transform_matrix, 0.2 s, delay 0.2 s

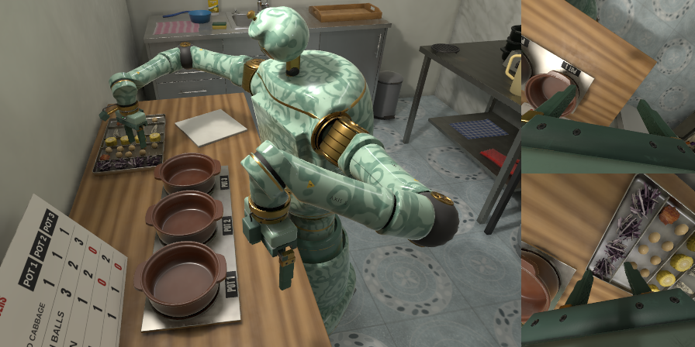R 516 -376 109, 0 1 -100, 44 -90 -1, 56. L 400 421 253, 0 0 -100, 0 100 0, 110. Base. Camera 613 823 794, -35 -72 -60, -89 45 -1
right matrix: 0.896 0.444 -0.005 0.516 0.444 -0.896 0.010 -0.376 0.000 -0.011 -1.000 0.109; gripper: 0.056
left matrix: -1.000 -0.001 0.000 0.400 -0.001 1.000 0.000 0.421 0.000 0.000 -1.000 0.253; gripper: 0.110
base: 0.000 0.000 0.000

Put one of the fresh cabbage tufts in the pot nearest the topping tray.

right matrix: 0.852 0.524 0.005 0.532 0.524 -0.852 -0.006 -0.390 0.001 0.008 -1.000 0.062
